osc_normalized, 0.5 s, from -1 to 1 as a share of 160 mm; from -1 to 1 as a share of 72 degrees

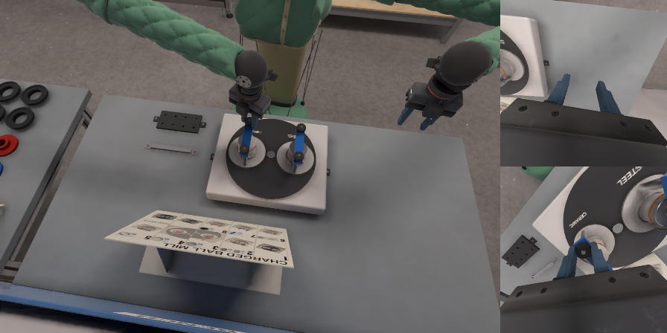R 629 50 180, 0 0 -100, 31 95 0, 27. L 565 495 262, 0 0 -100, 1 100 0, 50. Base. Camera 1129 196 903, -43 -12 -89, -28 96 0

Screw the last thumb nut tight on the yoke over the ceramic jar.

[0.000, 0.000, 0.000, 0.000, 0.000, -0.110, 1.00, 0.000, 0.000, 0.000, 0.000, 0.000, 0.000, 0.10, 0.000, 0.000, 0.000]
